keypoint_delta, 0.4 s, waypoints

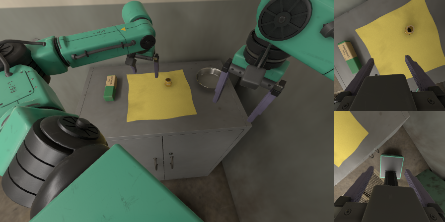R 161 293 224, 0 100 0, 77 0 -64, 80. L -86 410 489, -2 98 22, 98 7 -20, 80. Camera 549, 0 81 59, 100 0 0

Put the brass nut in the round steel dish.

R501500500499500500499500500 L601554506490471592488484524
